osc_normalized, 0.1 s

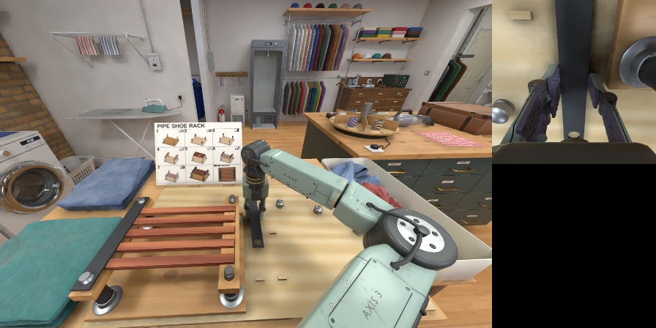R 637 -190 35, -4 1 -100, 26 97 0, 36. Base. Camera 241 -28 511, 81 -26 -52, -31 -95 0

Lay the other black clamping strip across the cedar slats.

[0.000, 0.001, 0.018, 0.000, 0.000, 0.000, 1.00, 0.000, 0.000, 0.000]
